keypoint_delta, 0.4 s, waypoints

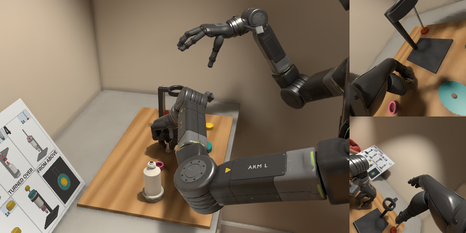R 67 418 1126, -56 82 -16, -78 -58 -22, 96, tips 15 -12 123, 21 106 124, 4 106 125, -13 107 122, -28 104 102. L -25 664 987, 0 100 0, 73 0 -69, 7, tips 16 -35 124, 24 -55 126, 6 -58 125, -10 -40 62, -21 -39 56. Base. Camera 700, 0 49 87, 100 1 0

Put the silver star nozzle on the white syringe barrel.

R500500500t500500500 L500496500495501505505501496t500495499i499504499m500504499r500499498l500499498 B500500500
